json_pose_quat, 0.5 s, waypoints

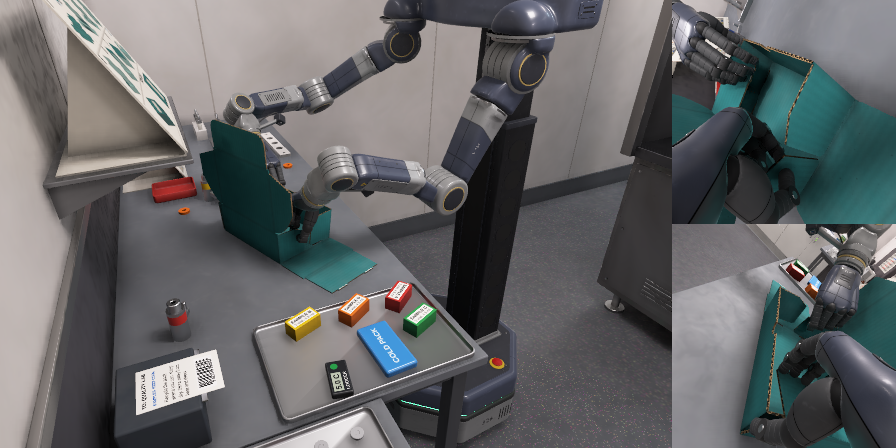R 533 -102 64, 2 16 -99, -11 98 16, 58, tips 25 9 125, 21 79 124, 4 85 125, -13 82 121, -28 79 110. L 558 103 39, 35 0 -94, 0 100 0, 0, tips 19 -35 107, 19 -51 107, 7 -45 63, -10 -43 56, -22 -42 51. Base. Camera 841 925 570, -37 -79 -50, -89 45 -4
{"right": {"position": [0.533, -0.102, 0.064], "rotation": [0.012, -0.052, 0.995, 0.080], "gripper": 0.058, "thumb": [0.025, 0.009, 0.125], "index": [0.021, 0.079, 0.124], "middle": [0.004, 0.085, 0.125], "ring": [-0.013, 0.082, 0.121], "little": [-0.028, 0.079, 0.110]}, "left": {"position": [0.558, 0.103, 0.039], "rotation": [0.179, -0.002, 0.984, 0.000], "gripper": 0.000, "thumb": [0.019, -0.035, 0.107], "index": [0.019, -0.051, 0.107], "middle": [0.007, -0.045, 0.063], "ring": [-0.010, -0.043, 0.056], "little": [-0.022, -0.042, 0.051]}, "base": [0.000, 0.000, 0.000]}

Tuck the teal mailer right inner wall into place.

{"right": {"position": [0.537, -0.115, 0.028], "rotation": [-0.003, -0.076, 0.995, 0.058], "gripper": 0.042, "thumb": [0.019, 0.039, 0.119], "index": [0.021, 0.066, 0.123], "middle": [0.004, 0.073, 0.124], "ring": [-0.012, 0.080, 0.122]}, "left": {"position": [0.557, 0.102, 0.033], "rotation": [0.175, 0.004, 0.984, 0.000], "thumb": [0.020, -0.053, 0.097], "index": [0.023, -0.036, 0.095], "middle": [0.006, -0.045, 0.063], "ring": [-0.011, -0.042, 0.056], "little": [-0.021, -0.040, 0.052]}, "base": [0.000, -0.001, 0.000]}
